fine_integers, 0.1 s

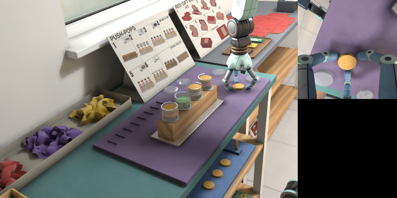R 346 -142 19, 0 0 -100, 100 4 0, 56, tips 0 -36 136, 31 18 137, -31 18 136. Base. Camera -99 985 651, 55 -68 -48, -81 -58 -10
34580,-14151,1923,-21736,-22670,-3,5558,0,-3555,13631,3128,1797,13652,-3079,1814,13646,0,0,0

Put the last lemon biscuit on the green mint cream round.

34582,-14150,1324,-21737,-22681,-18,4007,0,-2355,13231,2028,1197,13252,-2079,1214,13246,6,-2,0
